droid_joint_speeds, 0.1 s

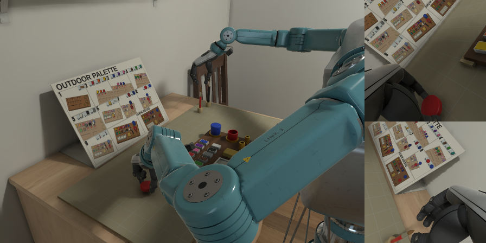R joints 83 43 -74 66 84 -56 -10, 652 -282 160, 0 0 -100, 87 50 0, 21, tips 15 29 124, 24 65 126, 6 65 125. L joints 51 58 -64 105 42 -50 38, 515 272 33, 0 0 -100, -97 25 0, 20, tips 15 -22 124, 15 -70 125, 6 -43 71. Torso joints 304. Base. Camera 88 742 554, 49 -75 -45, -84 -55 0

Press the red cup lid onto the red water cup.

[0.00, 0.00, 0.00, 0.00, 0.00, 0.00, 0.00, 0.78, 0.000, 0.000, 0.000, 0.000, 0.000, 0.000, 0.000, 0.000, 0.000, 0.10, -0.06, 0.07, 0.35, -0.07, -0.41, 0.23, 0.95, -0.004, -0.011, -0.006, 0.002, 0.011, -0.006, 0.000, 0.000, -0.010, 0.000, 0.000, 0.000, 0.00]
